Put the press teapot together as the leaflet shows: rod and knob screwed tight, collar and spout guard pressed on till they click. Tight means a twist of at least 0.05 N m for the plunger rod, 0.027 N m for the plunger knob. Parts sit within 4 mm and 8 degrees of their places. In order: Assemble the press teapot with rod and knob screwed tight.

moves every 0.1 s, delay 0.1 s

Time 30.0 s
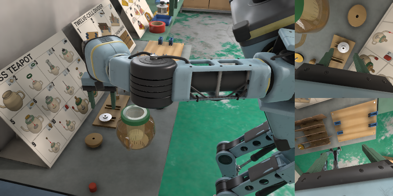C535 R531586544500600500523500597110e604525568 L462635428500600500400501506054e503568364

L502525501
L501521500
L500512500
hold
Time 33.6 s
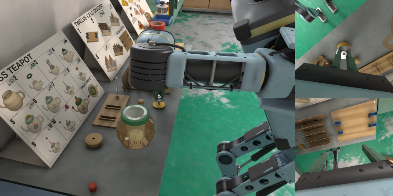C535 R531586544500600500523500597110e604524568 L512641450500600500410500456017e502566376

L500505500
L499506500
L500506500
L500505500
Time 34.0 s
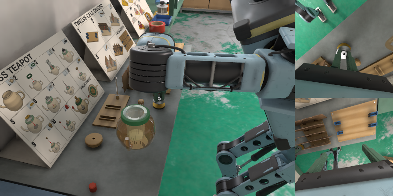C535 R531586544500600500523500597110e604524568 L512643450500600500410500456017e502568376

L500505500
L500506500
L500506500
L500506500
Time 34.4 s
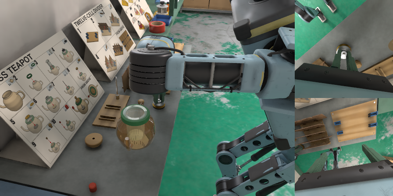C535 R531586544500600500523500597110e604524568 L512646450500600500410500456017e502569377

L500505500
L500503500
L500500500
hold
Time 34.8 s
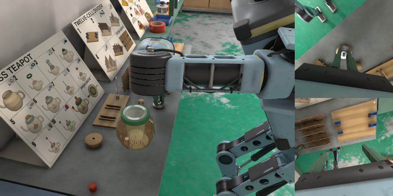C535 R531586544500600500523500597110e604524568 L512647450500600500410500456017e502570377

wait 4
L500500500500499500515
hold
hold
hold
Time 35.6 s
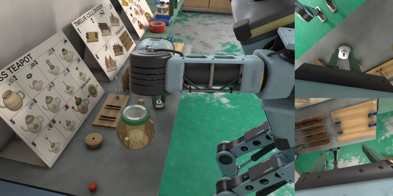C535 R531586544500600500523500597110e604524568 L512647450500600500411500455032e502570377

L500496500
L500486500
L499474501500498500500
L497462501500490500500
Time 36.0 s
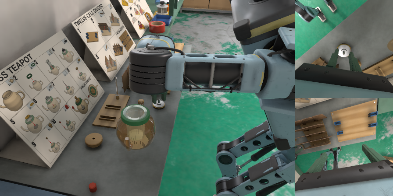C535 R531586544500600500523500597110e604524568 L512643450500600500411500455032e502569376

L491455502500481500500
L482453505500474500500
Re500500500 L472458508500471499500e504476504
L461467510500469499500
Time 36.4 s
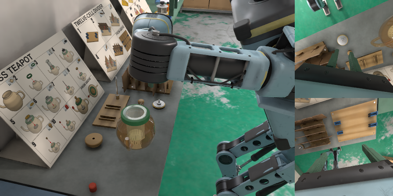C535 R531586544500600500523500597110e604524568 L506624452500600500429500429032e503560375

L454478512500467500500
L450491512500466500500
L449502512500465500500
L452515511500464500500
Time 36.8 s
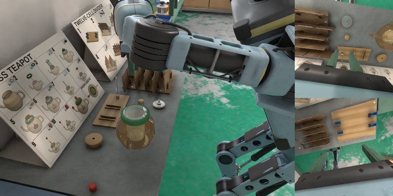C535 R531586544500600500523500597110e604524568 L485616457501600500473501404032e504555381

L460523510500464501500
L474526506499469501500
L487523503500477501500
L496514501500488501500
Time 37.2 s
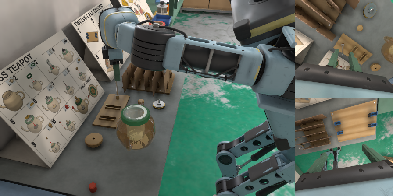C535 R531586544500600500523500597110e604524568 L471625460501600500522500402032e503561390

hold
hold
L499513501500500500503
L499526501
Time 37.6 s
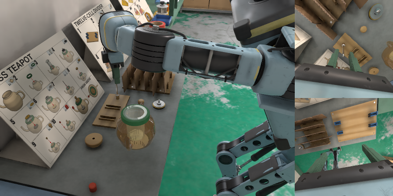C535 R531586544500600500523500597110e604524568 L470627460500600500529500404034e503563391

L500528501500501500495
L499521501
L499512500
hold
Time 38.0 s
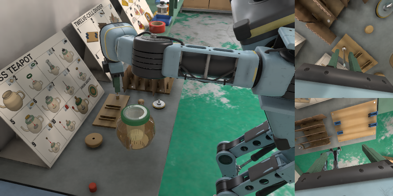C535 R531586544500600500523500597110e604524568 L470638461500600500528500404030e503569393

hold
L500500500
hold
hold
L500500500500500500470
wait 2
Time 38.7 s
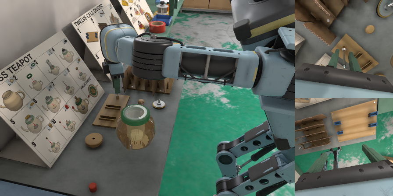C535 R531586544500600500523500597110e604524568 L470638461500600500528500404026e503569393

hold
hold
hold
L500493500
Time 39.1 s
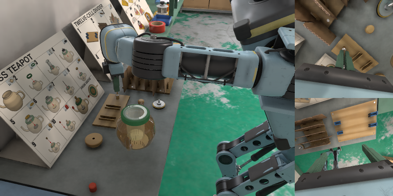C535 R531586544500600500523500597110e604524568 L470638461500600500528500404005e503569393

L500480500
L507470498500498500500
L521466495500496500500e500474486
L534471491500495500500
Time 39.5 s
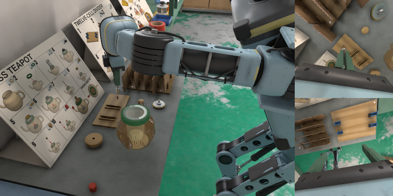C535 R531586544500600500523500597110e604524568 L472629460500600500530500405005e503565391

L544480488500495500500
L549488487500496499500
L551495487500496499500
L550502487500495499500
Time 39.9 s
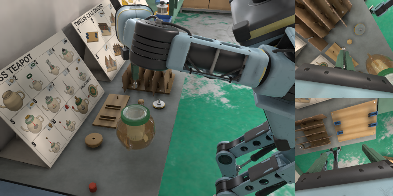C535 R531586544500600500523500597110e604525568 L492621455499600501537501407005e504555381

L548509488499495499500
L538515491499496499500
L524520494500496499500
L513518497
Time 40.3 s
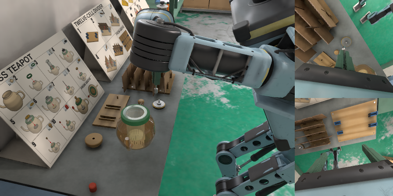C535 R531586544500600500523500597110e604525568 L510626451500600500543500410005e504554376

L505508499500499500500
hold
hold
hold
L500502500
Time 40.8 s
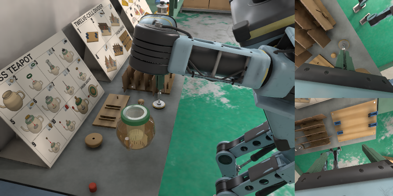C535 R531586544500600500523500597110e604525568 L512629450500600500545500411005e503556376

L500504500
L500505500
L500506499
L500506499e500499500
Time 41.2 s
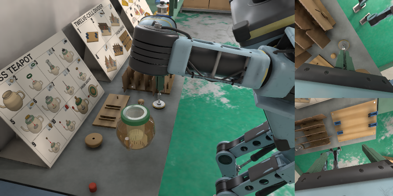C535 R531586544500600500523500597110e604525568 L512630450500600500545500410005e503556376

L500506499
L500505500
L500506500
L500505500
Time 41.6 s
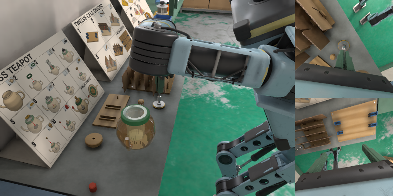C535 R531586544500600500523500597110e604525568 L512633450500600500545500410005e503557376

L500506500
L500506500
L500500500
hold
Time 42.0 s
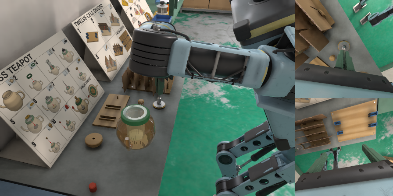C535 R531586544500600500523500597110e604525568 L512635450500600500545500410005e503558377

hold
hold
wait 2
L499502500500508500500
L499503500500519500500
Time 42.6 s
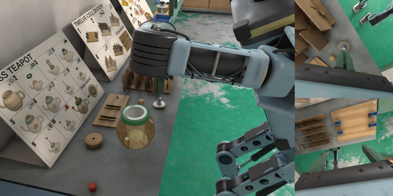C535 R531586544500600500523500597110e604525568 L512635450500600500545500410005e503558376

L499504500500533500500
L499504500500545500500
L499504500500551500500e499504499
L499504500500552500500e500501500
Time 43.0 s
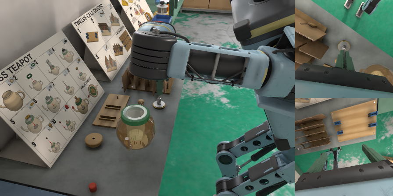C535 R531586544500600500523500597110e604525568 L512635450500600500500500400005e503560376

L500504500500552501500
L500504500500552500500
L500504500500553500500
L500504500500552500500
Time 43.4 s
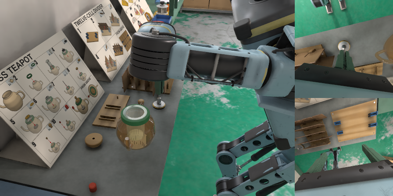C535 R531586544500600500523500597110e604524568 L512635450500600500429500430005e503560376

L500504500500552500500e499503499
Re500502500 L500504500500552500500e500502500
L500504500500552500500e500503500
L500504500500552500500
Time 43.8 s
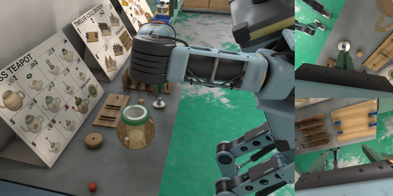C535 R531586544500600500523500597110e604526568 L512635450500600500400500501005e502562376

L500504499500552500500
L500504499500552500500
L500504500500552500500
L500504500500552500500
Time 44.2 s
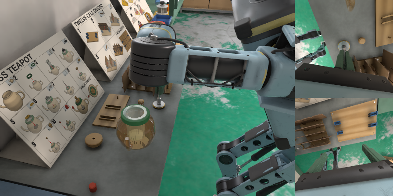C535 R531586544500600500523500597110e604524568 L512635450500600500430500571005e502563375

L500504500500552500500e500501502
L500504500500552500500
L499504500500552500500
L499504500500552500500
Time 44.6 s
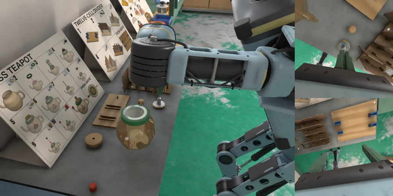C535 R531586544500600500523500597110e604524568 L512635450500600500502500600005e502564375

L499504499500552500500
L500504499500552501500e500501500
L500504500500552501500
L499504500500549500500
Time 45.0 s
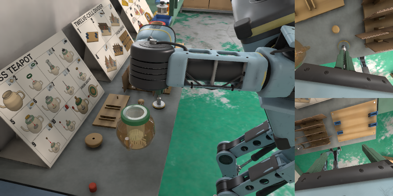C535 R531586544500600500523500597110e604524568 L512635450500600500572500569005e502565375

L499502500500538500500
L500501500500525500500
L500500500500513500500
hold
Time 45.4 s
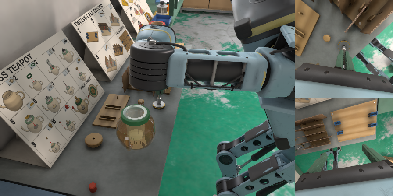C535 R531586544500600500523500597110e604524568 L512635450500600500598500519005e502565375

hold
L500500500500478500515
L500500500500456500511
L500500500500449500500
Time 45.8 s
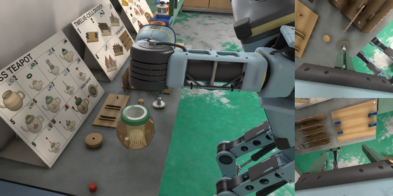C535 R531586544500600500523500597110e604524568 L512635450500600500596500528007e502565375

L500500500500449500500e500497500
L499500500500448500500e500496500
L500500500500448500500e500498500
L500500500501448500500e500499498
